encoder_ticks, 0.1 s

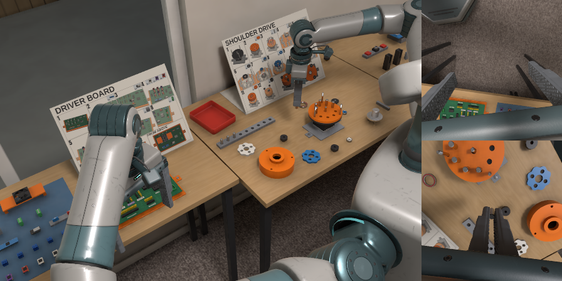R joints 112 65 -112 112 97 -85 18, 536 -407 151, 1 -1 -100, -45 90 -1, 8. L joints 122 64 -88 116 118 -111 58, 447 364 358, 0 0 -100, 0 100 0, 128. Torso joints 635. Base. Camera -40 654 1046, 51 -54 -66, -77 -63 -8
3324,2792,772,3320,3149,1086,2251,8,3434,2778,1050,3373,3385,790,2706,128,635,0,0,2048

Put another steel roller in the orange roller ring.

3361,2900,780,3379,3150,1025,2292,0,3434,2777,1050,3373,3385,789,2706,128,635,0,0,2048
